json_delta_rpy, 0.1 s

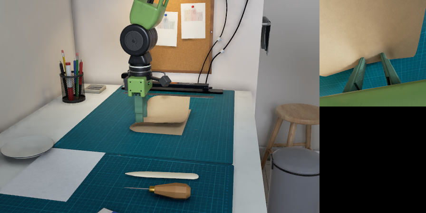R 845 -43 5, 0 0 -100, -3 100 0, 39. Base. Camera 571 922 387, 21 -92 -32, -98 -22 -1

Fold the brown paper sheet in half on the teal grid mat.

{"arm": {"position": {"x": -0.2, "y": 4.5, "z": 1.5}, "grip": 0.71}}
